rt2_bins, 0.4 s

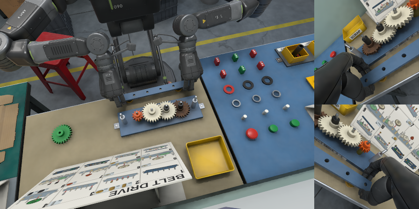R 452 -110 38, 0 0 -100, 100 0 0, 25, tips 15 27 124, 24 67 125, 6 67 125, -9 41 57, -21 41 51. L 449 153 35, 0 0 -100, -100 0 0, 25, tips 16 -27 124, 24 -67 125, 6 -67 125, -10 -42 56, -22 -42 51. Base. Camera 838 -23 673, -45 6 -89, 23 97 -5

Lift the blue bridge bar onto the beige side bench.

0 127 129 118 128 128 128 228 128 128 128 128 128 128 128 128 128 128 129 127 128 128 128 127 128 119 128 128 128 228 128 128 128 128 128 128 128 128 128 128 128 128 128 128 128 128 128 128
